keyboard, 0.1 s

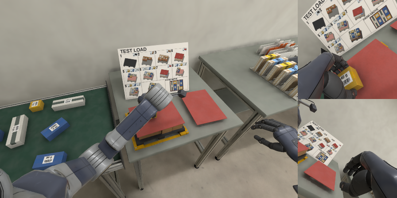R 406 471 270, -22 71 67, -22 -71 67, 23, tips 15 28 125, 21 65 126, 4 65 125, -12 66 121, -28 67 110. L 11 520 418, -1 100 0, 28 0 -96, 49, tips 14 -13 124, 21 -78 125, 4 -78 125, -13 -78 121, -28 -74 109. Base. Camera 643, 0 73 69, 100 0 0

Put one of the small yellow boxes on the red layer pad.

R> x1 L> f3 x15
